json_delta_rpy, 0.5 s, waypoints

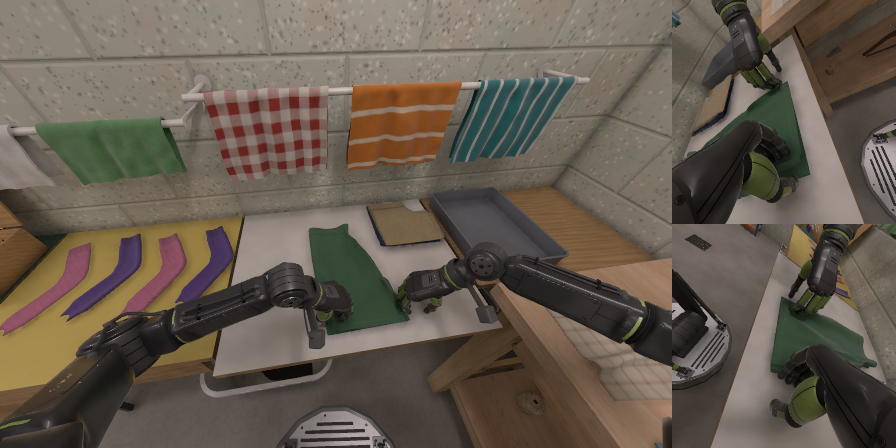R 372 -223 21, -2 -10 -99, 17 98 -10, 30, tips 15 24 124, 21 69 125, 4 69 125, -13 70 122, -28 72 109. L 349 -1 21, -3 10 -99, -41 91 11, 30, tips 15 -24 125, 21 -69 125, 4 -69 125, -12 -70 122, -28 -72 109. Base. Head -1 44. Camera 104 -3 593, 72 -2 -69, -2 -100 0

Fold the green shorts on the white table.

{"right": {"position": {"x": -0.4, "y": 6.4, "z": 25.3}, "rotation": {"roll": 2.6, "pitch": -0.6, "yaw": -8.3}, "grip": 0.35, "thumb": {"thumb_x": -0.1, "thumb_y": -2.9, "thumb_z": 0.0}, "index": {"index_x": -0.1, "index_y": 2.5, "index_z": 0.0}, "middle": {"middle_x": 0.0, "middle_y": 2.7, "middle_z": 0.0}, "ring": {"ring_x": 0.0, "ring_y": 3.0, "ring_z": 0.0}, "little": {"little_x": 0.0, "little_y": 3.0, "little_z": 0.0}}, "left": {"position": {"x": -2.1, "y": -1.7, "z": 25.3}, "rotation": {"roll": -1.7, "pitch": -0.7, "yaw": 6.6}, "grip": 0.36, "thumb": {"thumb_x": 0.0, "thumb_y": 2.2, "thumb_z": 0.0}, "index": {"index_x": 0.0, "index_y": -3.0, "index_z": 0.0}, "middle": {"middle_x": 0.0, "middle_y": -3.4, "middle_z": 0.0}, "ring": {"ring_x": 0.0, "ring_y": -3.1, "ring_z": 0.0}, "little": {"little_x": 0.9, "little_y": -2.8, "little_z": 0.0}}, "base": {"forward": 0.1, "left": 0.0, "turn_left": 0.0}}
